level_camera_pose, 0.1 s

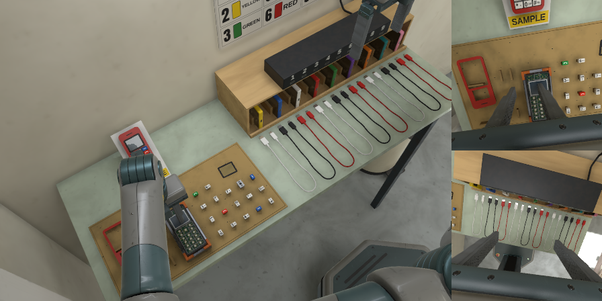R 306 628 679, 0 100 0, 80 0 60, 128. L -200 865 332, 0 100 0, 85 0 53, 50. Base. Camera 904, -6 85 53, 100 7 0
R576657420500600500580500560128 L450716333500600500585500553050 B500500500

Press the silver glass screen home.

L450717333500600500585500553050
